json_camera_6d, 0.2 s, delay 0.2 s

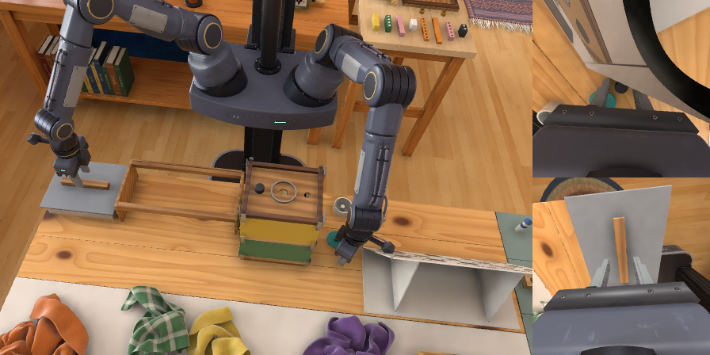R -530 -4 1212, -6 57 82, 9 -81 57, 42. L 227 222 1204, -5 57 82, -57 66 -49, 42. Camera 1122, 6 -57 -82
{"right": {"position": [-0.530, -0.004, 1.212], "rotation": [-0.994, -0.109, 0.004, 0.091, -0.814, 0.573], "gripper": 0.042}, "left": {"position": [0.227, 0.222, 1.204], "rotation": [0.817, 0.498, -0.290, -0.574, 0.656, -0.490], "gripper": 0.042}}

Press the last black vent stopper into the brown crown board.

{"right": {"position": [-0.530, -0.004, 1.212], "rotation": [-0.994, -0.108, 0.005, 0.091, -0.814, 0.573], "gripper": 0.042}, "left": {"position": [0.227, 0.222, 1.204], "rotation": [0.817, 0.499, -0.291, -0.575, 0.655, -0.491], "gripper": 0.013}}
